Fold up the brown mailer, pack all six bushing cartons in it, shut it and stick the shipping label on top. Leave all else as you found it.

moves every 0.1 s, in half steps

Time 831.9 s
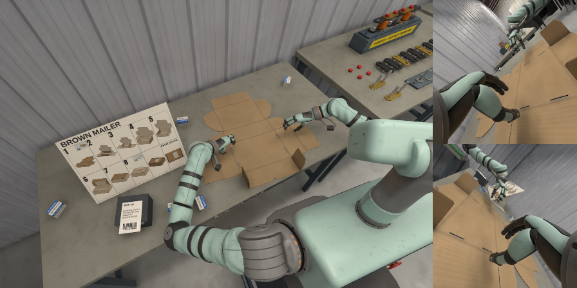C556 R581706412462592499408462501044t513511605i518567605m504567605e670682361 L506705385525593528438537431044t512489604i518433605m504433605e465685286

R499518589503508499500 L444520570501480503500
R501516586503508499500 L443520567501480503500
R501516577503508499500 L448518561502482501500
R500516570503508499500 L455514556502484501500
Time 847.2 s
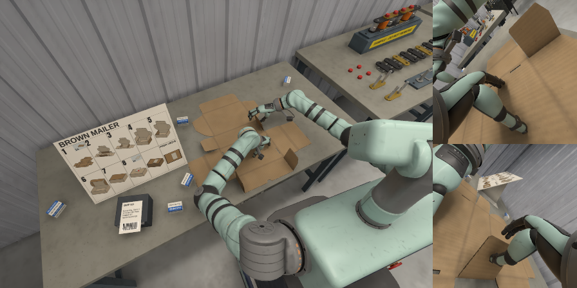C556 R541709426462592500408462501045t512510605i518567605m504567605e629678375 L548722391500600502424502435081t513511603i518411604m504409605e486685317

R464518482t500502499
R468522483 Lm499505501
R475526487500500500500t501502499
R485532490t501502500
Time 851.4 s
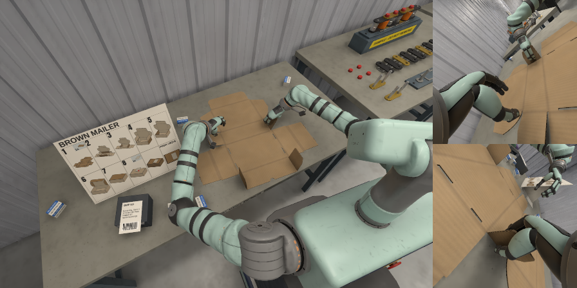C556 R562719430492598516408499462008t513527604i518548605m504548605e633672379 L498697403518594528445534423043t512488604i518432605m503433605e468679303

R528498503500502500500t503523489i499484492m500493496 L472538506505494496500
R518498500t502519491i499485492m500493497 L492538498503498499500
Rt502518492 L500522496
Ri499485493 L502506496
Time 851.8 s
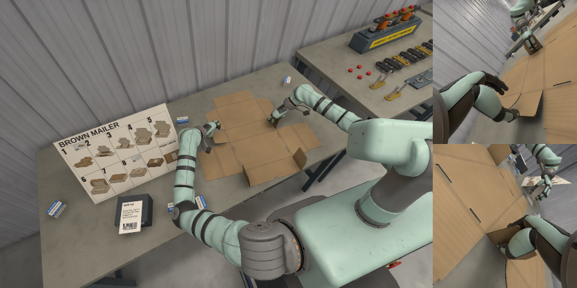C556 R567719431493598516407499463000t514534602i520544603m503544603e637672379 L492706404520593532448537423044t512489604i518432605m503432605e470682301

Rt501519491
R501498498
Rt502520491i500484493m501492497
hold
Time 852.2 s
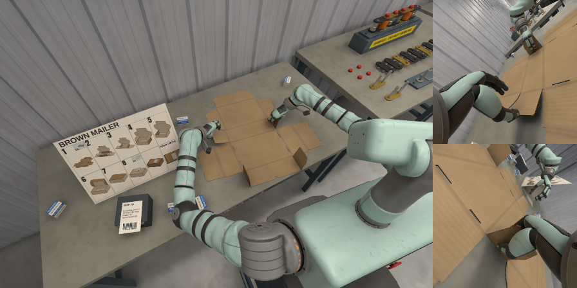C556 R567719431493598516407499463000t513534602i515544604m503544603e636672379 L492706404520593532448537423044t512489604i518432605m503432605e470683301

L503498499
L504498500
hold
hold
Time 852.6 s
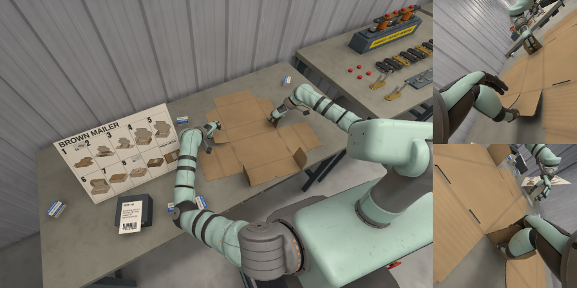C556 R567719431493598516407499463000t513534602i518544604m503544604e636672379 L493706405520593532448537423044t512489604i518432605m503432605e470683302

hold
L496510507500498500500
L489524517500496500500
L485526519500494500500
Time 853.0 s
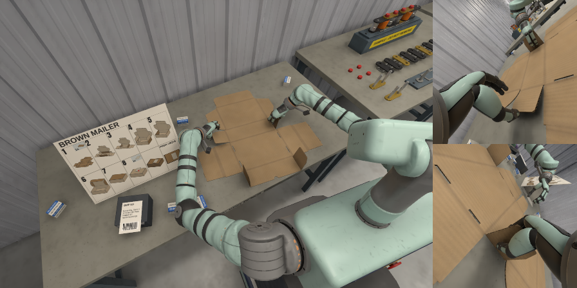C556 R567719431493598516407499463000t513534602i518544604m503544604e636672379 L491710407519593532450537422044t512489604i518432605m503432605e472683303

L487524516
Rt501520490m501492495 L492528507
L498532499
L507528499
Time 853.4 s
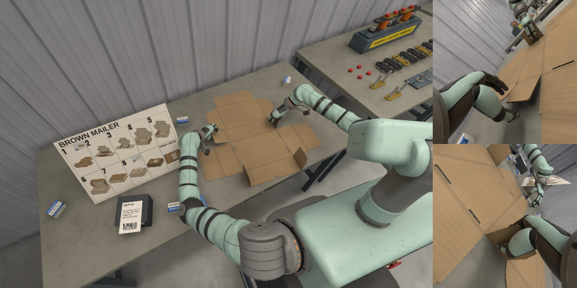C556 R567719431493598516407499463000t513534602i518544604m502544604e636672379 L489717409519593532451537421044t512489604i518432605m503432605e475685305

L512516502
L518506505
L522498505
L524494506
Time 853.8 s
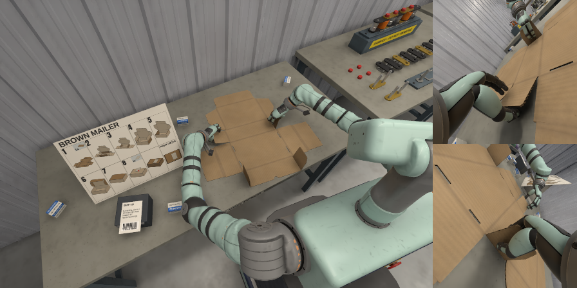C556 R567719431493598516407499463000t513534602i518544604m502544604e636672379 L493719410519593532451537421044t512489604i518432605m503432605e477686306

L524492506
L521484504
Rm502491495 L519478503
L519472503t501500500
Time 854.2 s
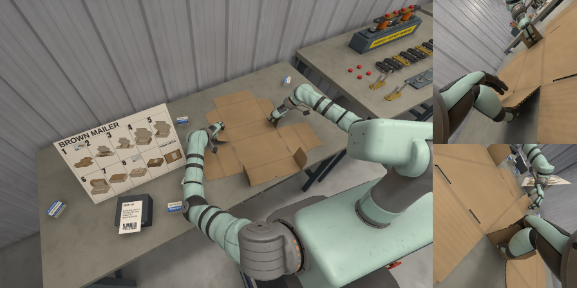C556 R567719431493598516407499463000t513534602i518544604m503544604e636672379 L498716412519593532451537421044t512489604i518432605m503432605e477686307

L522466505500498500500t501500501
L529464506
L535464507
L538472509
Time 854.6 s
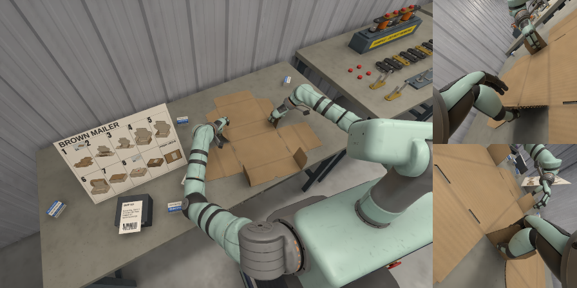C556 R567719431493598516407499463000t513534602i518544604m504544604e636672379 L504709414518593532451537421045t512489605i518432605m503432605e477684309

L541480512
L545488514
L546496515t501499500
L545508514
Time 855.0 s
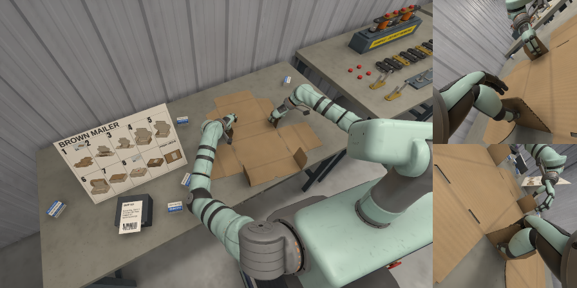C556 R567719431493598516407499463000t513534602i518544604m504544604e636672379 L514708417518593532452537421045t512490605i518432605m503432605e481684313

Rt501519491 L543516513
L537522510t501498499
L532526508
L524530506
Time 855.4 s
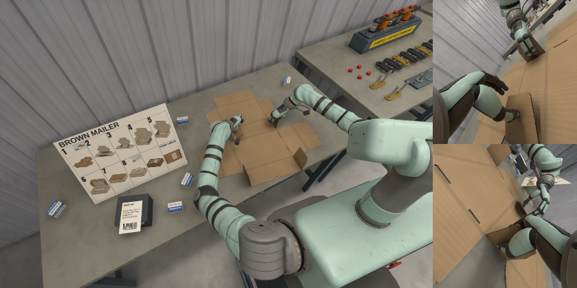C556 R567719431493598516407499463000t513534602i518544604m504544604e636672379 L521714420518593532451537421044t513489604i518432605m503432605e486685316

L516530504
L509518500
hold
hold
hold
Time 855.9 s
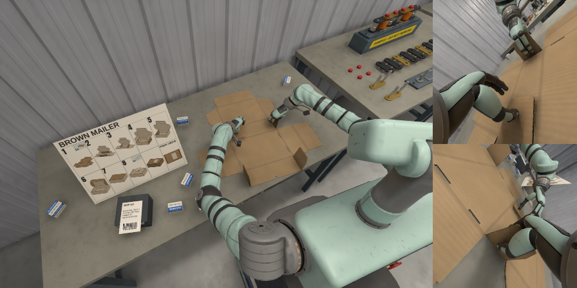C556 R567719431493598516407499463000t513534602i518544604m504544604e636672379 L523717420518593532451537421043t512488604i518432605m503432605e489686317

Rt500510496i499492496m500495497 L495474497t502501501
R502496496t499500500i500499500m500499500 L486446493e485490499
R502480496t500499500i500501500m500501500 L472424488
R502458496500502500500t500499500i500502500m500502500 L459416483500502500500
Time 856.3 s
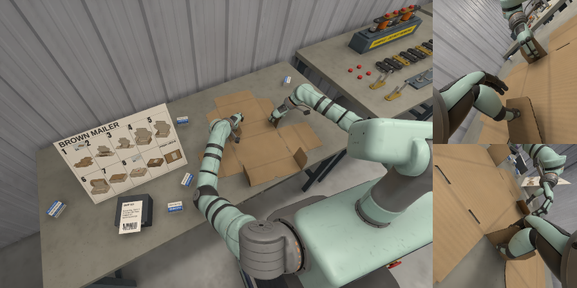C556 R567718431493599516407499463000t513532603i518545605m504544604e637672379 L519707419518593532452537421044t514489605i518432605m503432605e485684316

R502436492499504502500t500499500i500502500m500503500 L444428478t499500500
R507426486497504505500t500498500i500503500m500503500 L434448470
R522434475492510512500t500490500i500510500m500510500 L439482457499506502500
R542450463487518516500t500484501i500516501m500515501 L451510443496514503500
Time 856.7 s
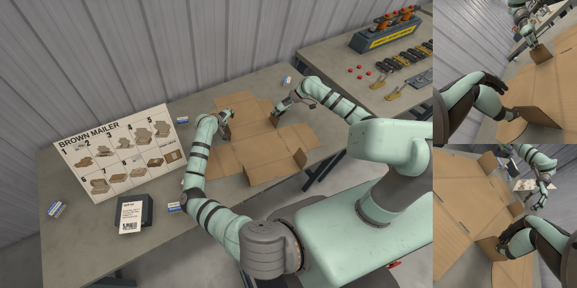C556 R569705429490598515406496466004t513530603i517548605m504547604e645668380 L508697414518593532450537421044t513489605i518432605m503432605e475680311

R566472460485522519500t500482501i500518500m499518501 L454522433494518503500
R583492462484522523500i500513500m499514501 L454526429493518505500
R588512469484520521500i500507500 L453528426493518505500
R591528477486518518500 L453530426493518505500
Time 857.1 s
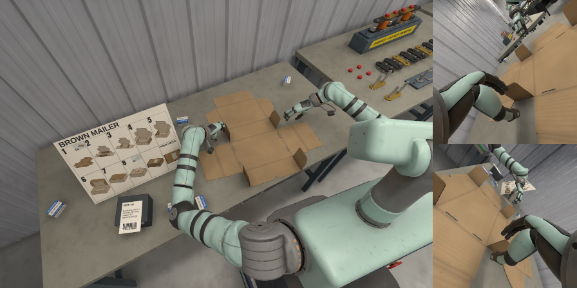C556 R586701420476597506404477485042t513512604i518566605m504567605e666673370 L496703397518595525438531428044t513489605i518432605m503432605e467681299

R591534486490514515500 L452530428493518505500
R587532489491512513500 L453528430493518505500
R581528492492512512500 L457524435494516503500
R574524496494510508500 L461520441494514503500
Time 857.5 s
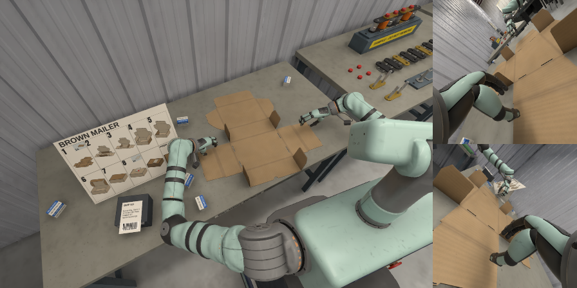C556 R605708418466594503406466497044t513511604i518567605m504568605e678677358 L486709382518597519428526435044t513489605i518432605m503432605e462680288

R560520497495508506500 L469518450495512504500
R544516498495506506500 L477514461496510503500
R523508499 L486508479
hold
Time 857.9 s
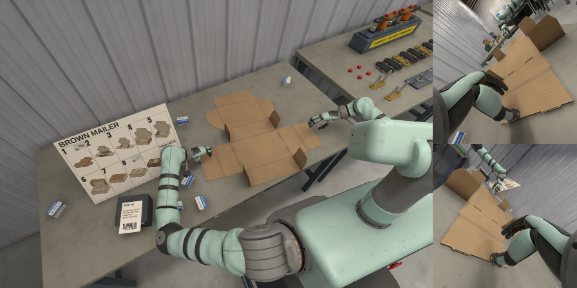C556 R614712418462592501408462503044t513511604i518567605m504568605e682678353 L481713374517597515423523440044t513489605i518432605m503432605e460679283

L501498498
hold
R501498498
Re502494505
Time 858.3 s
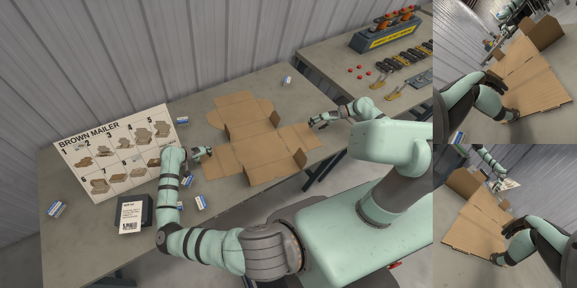C556 R615713418462593501407462503044t513511604i518567605m504568605e682678353 L481713374517597515423522440044t513489605i518432605m503432605e460679283

hold
hold
R496516498 L493514492511500488500
R495534497 L489528487520500474500
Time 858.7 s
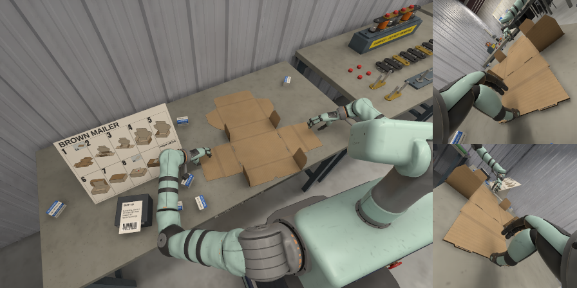C556 R614716418462593501408462503044t513511604i518567605m504568605e682678353 L480715373523595520425531441044t513489605i518432605m503432605e461681282

R492534498 L494530490515500481500
R490526497 L505526496
R488512494 L512514502
R486502493 L516502504
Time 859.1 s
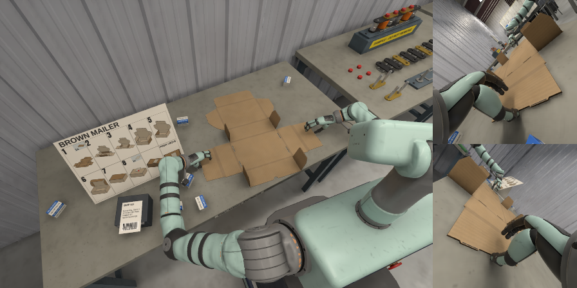C556 R612720417462593501407462503043t512512604i518567605m504568605e679681353 L481719373529593524427537443043t512488604i518432605m503432605e465686280

R483502493 L518502505
R483502493t500499501 L517500507t501501500
R487498495500500500500 L512498506499500502500
R490492497501500498500t502503501 L509492505499500502500t503497500
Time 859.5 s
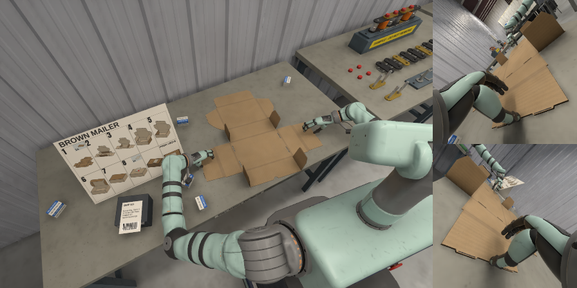C556 R609719416464593501407464502049t510506604i518567605m504568605e679682354 L484719374527593523426536442049t511494604i518432605m503432605e465686281

R492488498502500496500t503505501 L508488502500500504500t503494500
R491484495502500496500t504508500 L511484501499500506500t503492500
R490478493503500495500t504510500 L512478499498500508500t503491500
R488476492503500490500t505512500 L514474498498500508500t504488500
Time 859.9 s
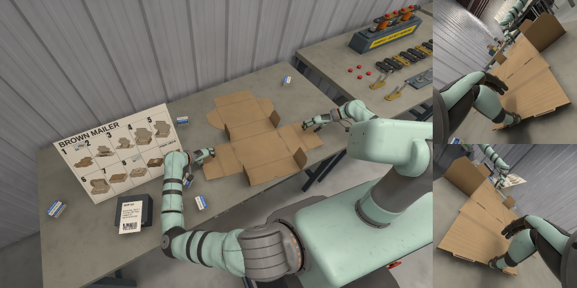C556 R608716416469595503405469502053t510502604i518567605m504568605e680679354 L485715374521595522424530442052t510497604i518432605m503432605e464685281

R485476490503500490500t505515500 L518472500497500510500t505487500
R482474491503502490500t506517500 L518472505497500510500t506484500
R480474492504502488500t507519499 L521472507495500509500t506482500
R476474490503500490500t507521499 L523474508494500511500t506481499
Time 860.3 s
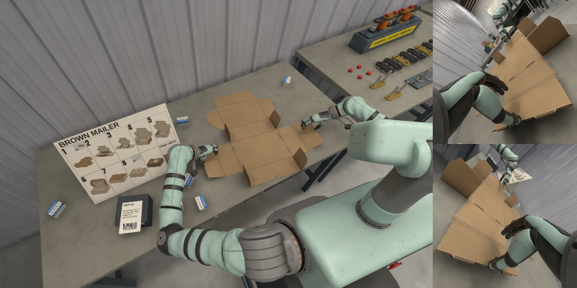C556 R605711415478597507402478501054t510501604i518567605m504568605e682675357 L488710375513597518422521441053t510498604i518432605m503432605e461681283

R472474488503500490500t508523498 L528476508496498512500t507479499
R471480487503500490500t509525498 L530480507497498510500t507477499
R469484486503500490500t509527498 L531484509497500510500t508475498e504496522
R466486487503500490500t510528497 L533488510497500510500t509474498
